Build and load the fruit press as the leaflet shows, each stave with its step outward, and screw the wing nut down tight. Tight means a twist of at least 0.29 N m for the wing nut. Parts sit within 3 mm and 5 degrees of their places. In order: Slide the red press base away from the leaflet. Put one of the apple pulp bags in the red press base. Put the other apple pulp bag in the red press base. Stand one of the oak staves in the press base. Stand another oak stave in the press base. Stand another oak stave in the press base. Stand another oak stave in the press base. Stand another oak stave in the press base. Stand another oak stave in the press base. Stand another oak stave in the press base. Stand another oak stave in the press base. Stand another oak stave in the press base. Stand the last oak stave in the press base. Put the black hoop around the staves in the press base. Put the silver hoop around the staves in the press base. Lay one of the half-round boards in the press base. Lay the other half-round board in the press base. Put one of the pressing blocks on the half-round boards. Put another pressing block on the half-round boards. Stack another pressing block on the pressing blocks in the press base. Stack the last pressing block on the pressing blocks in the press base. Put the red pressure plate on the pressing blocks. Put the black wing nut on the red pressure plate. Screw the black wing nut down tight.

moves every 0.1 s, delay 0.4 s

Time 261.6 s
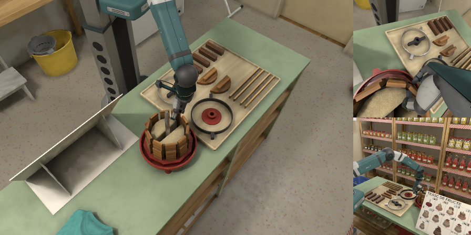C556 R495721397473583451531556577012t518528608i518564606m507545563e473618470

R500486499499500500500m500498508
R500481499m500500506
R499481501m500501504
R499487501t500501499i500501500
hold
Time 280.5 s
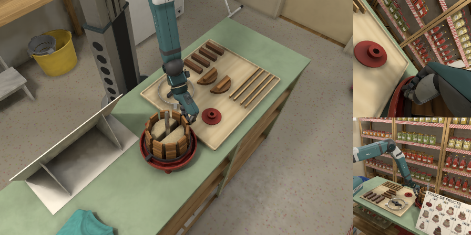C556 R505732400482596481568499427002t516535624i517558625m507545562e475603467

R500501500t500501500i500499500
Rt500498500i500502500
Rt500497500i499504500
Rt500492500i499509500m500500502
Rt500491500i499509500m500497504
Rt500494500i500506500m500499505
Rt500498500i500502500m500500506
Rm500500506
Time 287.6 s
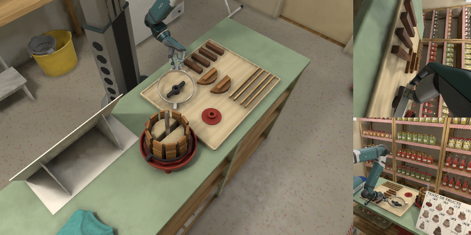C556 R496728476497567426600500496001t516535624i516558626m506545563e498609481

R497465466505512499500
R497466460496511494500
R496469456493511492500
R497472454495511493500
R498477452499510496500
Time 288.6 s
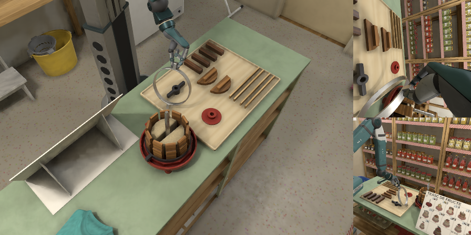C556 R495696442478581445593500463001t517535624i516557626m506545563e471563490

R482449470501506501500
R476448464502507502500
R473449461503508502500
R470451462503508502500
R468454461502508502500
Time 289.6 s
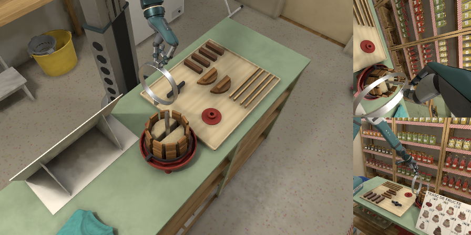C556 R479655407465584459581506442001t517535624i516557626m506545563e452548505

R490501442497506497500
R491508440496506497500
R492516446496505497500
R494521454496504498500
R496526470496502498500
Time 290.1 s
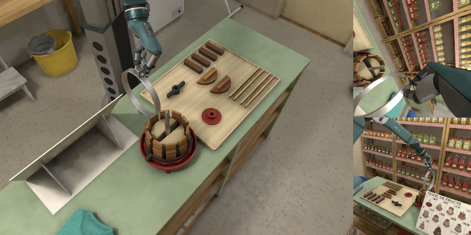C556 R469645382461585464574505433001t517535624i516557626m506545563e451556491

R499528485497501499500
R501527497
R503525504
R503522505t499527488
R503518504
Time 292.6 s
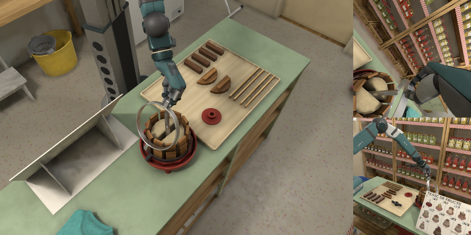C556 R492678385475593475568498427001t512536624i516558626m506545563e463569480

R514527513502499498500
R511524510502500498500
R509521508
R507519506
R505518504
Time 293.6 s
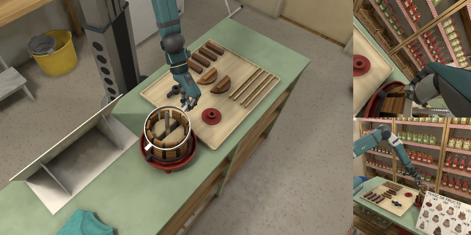C556 R505705398481596481569499427001t514535624i516558626m506545563e472583474

R499502504
R498501504
R499502502
R501504500
R502507499t506528488i505472487
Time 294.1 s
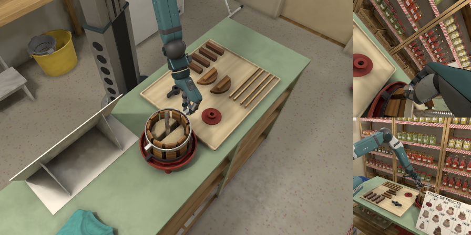C556 R506709398482596481568499427001t514535624i516558626m506545563e473585473

R502510500
R501512502
R501511502
R501508501
R501505501
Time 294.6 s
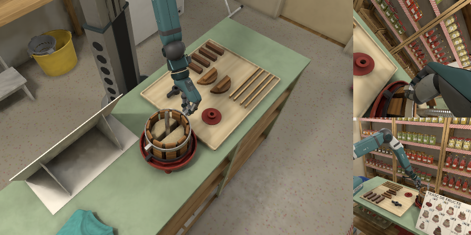C556 R506712399482596481568499427001t515535624i516558626m506545563e473588472

hold
hold
R499502500
R498501500
hold
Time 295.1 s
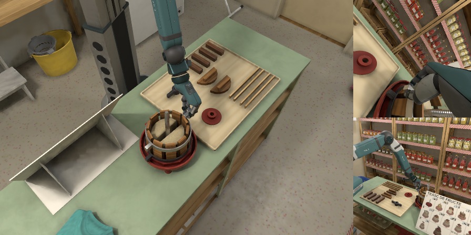C556 R506715399482596481568498427001t515535624i517558626m506545563e474590471

R499501500
hold
hold
R499501500
R498501499500500500500t504521492i503478491
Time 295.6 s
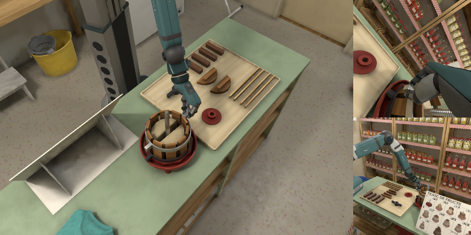C556 R506715399482596481568499427001t515535624i517558626m506545563e473590471

Rt502507498i501492498
Rt500499500i500501500
Rt500497500i500503500
Rt500495500i500504500
R500501500t500489500i499511499m500498503
Rt500493500i499509499m500499507
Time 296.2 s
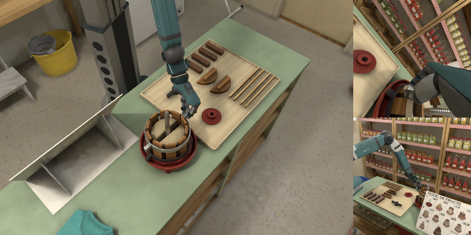C556 R505715399482596481568498427003t515534624i517559627m506545563e473590471

Ri499505499m500499507
Rm500500506
Ri500499500m500500505
R500498500m500500502
R502491501m500501502
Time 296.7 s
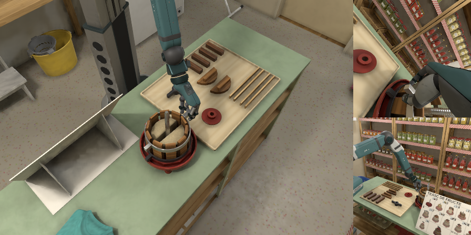C556 R505716399482596481568499427017t515525624i516569625m506543569e473590471

R503483503
R506474507500499500500
R509469511501498500500
R516472520501498499500
R522480531502498497500
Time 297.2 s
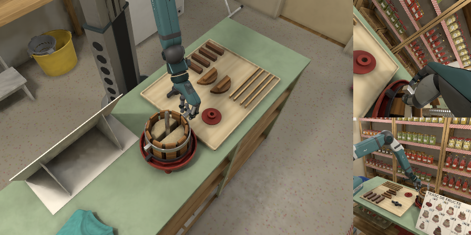C556 R506712399482596481568498427017t515525624i516569625m506544574e473588472

R530492542504498496500
R536501549505499495500
R540509554506499494500
R541514557506498494500t500499500i500501500
R542517557507498494500
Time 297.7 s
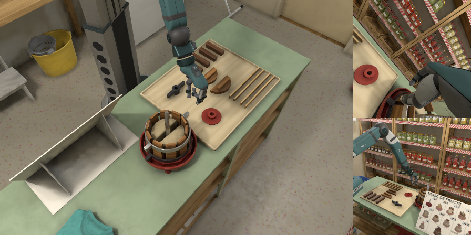C556 R515701412486598483571498429017t515525624i516569625m506544574e476576481

R542520555507498494500
R541524556507498494500
R539527556507498495500
R534530550507498496500
R529531541505498497500
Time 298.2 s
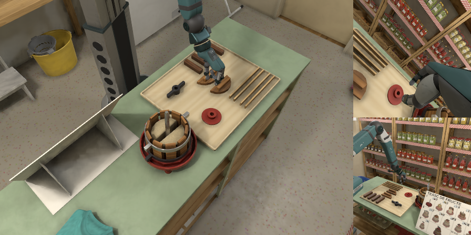C556 R536708440497600493573498431018t515524624i516570625m506544574e488577489

R519531526504499498500
R511531513
R505527505501500499500
R502521503500500499500
R501511501
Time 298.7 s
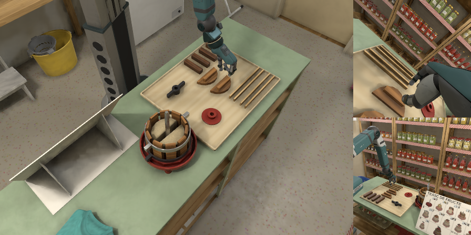C556 R551723462503600504575500434018t515524624i516570625m506544574e502588495

hold
R500500500
hold
R500501500
R499507498
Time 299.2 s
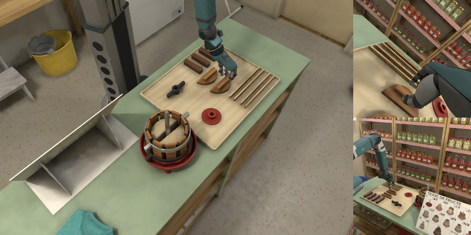C556 R553732463504600504575500434018t515524624i516570625m506544574e505596494

R499515496500501500500t500504500i499496500
R499518497i500496499m500500499
R499515499i500496500m500499500
R498509500t500502500i500497500
R499503500i500499500m500500501
Rt500503499i500497499m499500500
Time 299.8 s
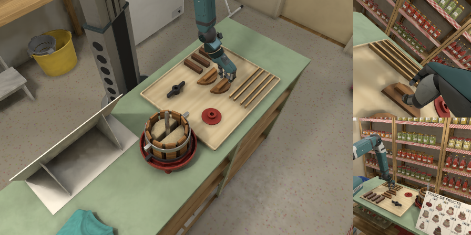C556 R552737462504600504574500433014t515527624i515567625m506544574e506600492

Rt500499500i499500500
Rt500503500i500497500m500500499
Rt500501501i500500501m500501500
Rt500503500i500497500
Rt500503500i500496500m500500501
Rt500505500i501495500
hold
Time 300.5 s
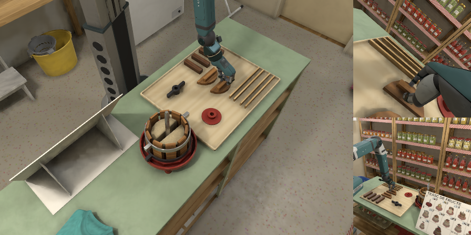C556 R552739462504600504574500433009t515530624i515563625m506543573e507602492

Rt500501499i500497499
Rt500505498i500493498m500500498
Rt500506498i501492497m500500497
Rt500508498m500500497
Rt501508498m500500497
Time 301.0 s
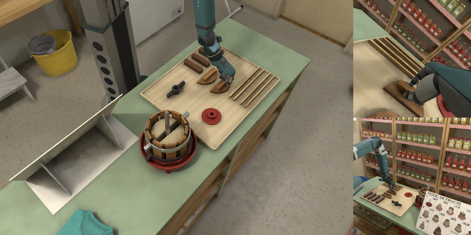C556 R552739462504600504574500433005t515532624i516560626m506544573e507602492

Rm500500497
Rm500500497
hold
R500498500m500500497
R500493500
R499485500
R500477500m500500497
R500471500
R498464496499500501500
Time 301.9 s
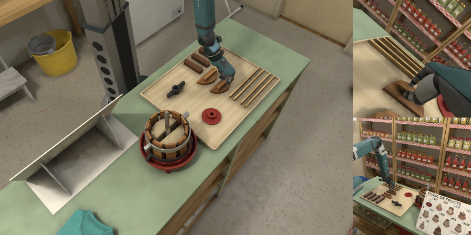C556 R552739462504600504574500433004t515533624i516559625m506544567e506601492

R493459488498500501500
R487459473497501502500
R480463461496502503500
R475468452495502504500
R471472448494502504500
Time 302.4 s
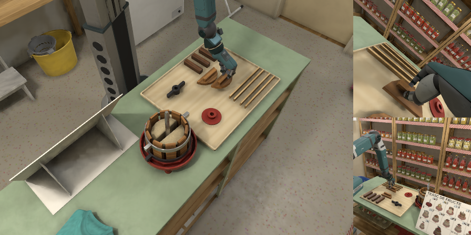C556 R551725461503600503574500433004t515533624i516559625m506544564e501587494

R470474446494502504500
R469476445494502505500
R470477444494501505500
R470477445494501505500
R468476445494500506500
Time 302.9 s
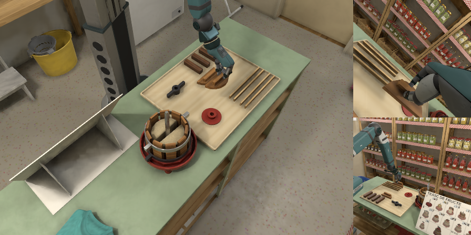C556 R540708439498600495572498431004t515533624i516559625m506544564e488577489

R467475444494500506500
R468476444494500506500
R469477444494500506500
R470479444495499506500
R470481445495499507500
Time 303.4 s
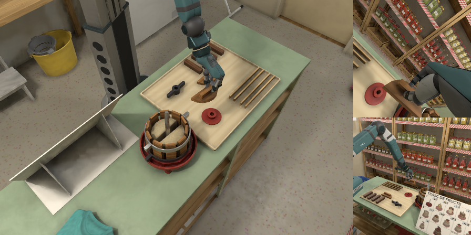C556 R525695411489598485571497430004t516533624i516559625m506544564e477575483

R470489451495499506500
R472498460496500505500
R477512475497500503500
R482522489498500502500
R488525499
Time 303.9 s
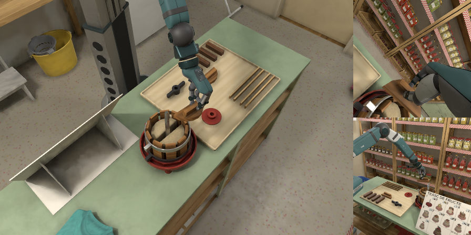C556 R509685382478595476572499431004t516533624i516559625m506544564e469580475

R494520503
R497511503
hold
R499501501500500500500
R500500501
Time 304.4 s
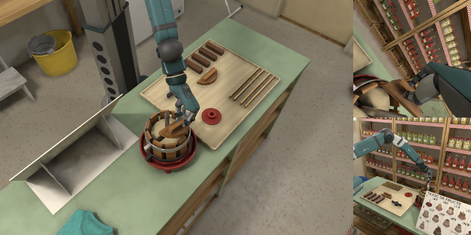C556 R500693374474593473572500431004t516533624i516559625m506544564e467587470

hold
hold
R497502504501501500500
R494504508502502499500
R494509508
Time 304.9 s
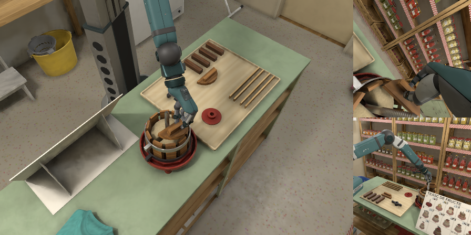C556 R499695374474593473572500431004t516533624i516559625m506544564e467588470

R496513504
R498517501
R499517500
R500516500500500500500
R500515500
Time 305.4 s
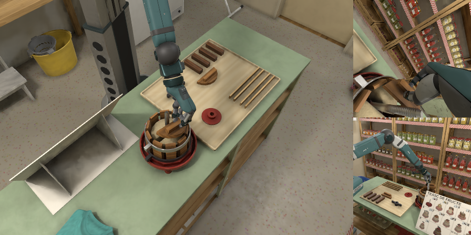C556 R498697377474593475571501429004t516533624i516559625m506544564e467588469

R500515499t502508498i501495499m500501499
R499516500
R498519500t501510497i501495499
R498521499
R499510496t500507498i501493498
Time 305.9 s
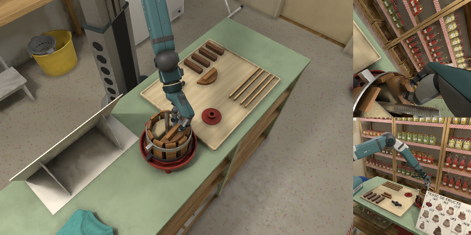C556 R497704377474593474571500429006t515530625i516558624m506544564e467593467

hold
hold
R500500499
hold
hold
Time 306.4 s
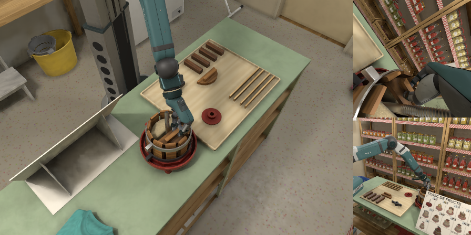C556 R497710376474593475571501429005t516532624i516559625m506545563e468597466

Rt500503500i500496499
Rt500501500i500499500
Rt500498500i500502500
Rt500498500i500503500
hold
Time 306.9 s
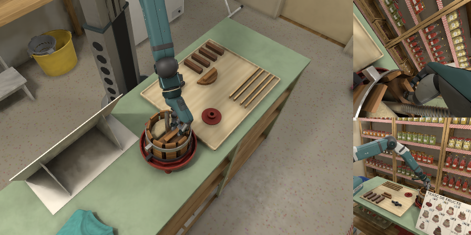C556 R496710376474593475571501429006t516531624i516559625m506545563e467597466

hold
Ri500502500m500498503
Rm500497505
R500495500m500499507
R500487500i499501500
R501477500500499501500m500500504
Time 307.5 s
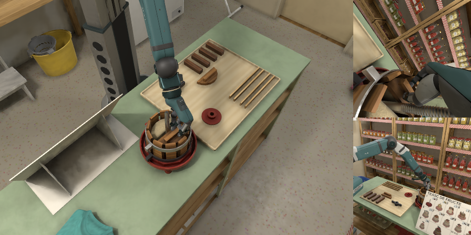C556 R496710376474593475571501429009t515529625i516562625m507544564e467597466

R502468500501498502500m500500502
R507467508502493506500m500500502
R512473521505485511500m500500502
R515484532507479516500
R515496537509474518500m500501502
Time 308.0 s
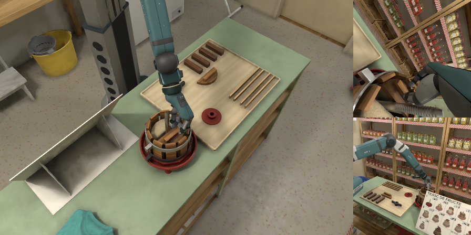C556 R497702376473593475572502430009t515529625i515564625m507542571e467591468

R514504538509472519500
R514508538509471518500
R514508537510470517500i500501500
R514509536510470516500
R515510536510469515500t500499500i500502500
